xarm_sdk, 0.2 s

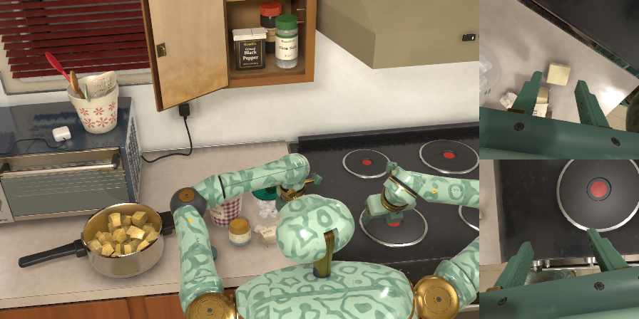R 417 -214 130, 47 6 -88, 12 -99 0, 73. L 502 3 44, 0 0 -100, -95 -30 0, 45. Camera -713 206 1175, 81 -4 -59, -8 -100 -4
right.set_servo_cartesian([417.3, -214.4, 130.0, 180.0, -28.2, 7.0])
right.set_gripper_position(565)
left.set_servo_cartesian([502.2, 2.9, 43.6, -180.0, -0.1, -72.5])
left.set_gripper_position(350)

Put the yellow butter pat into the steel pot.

right.set_servo_cartesian([417.2, -214.3, 130.1, 180.0, -28.2, 7.0])
left.set_servo_cartesian([502.2, 3.7, 38.2, -180.0, -0.1, -72.5])
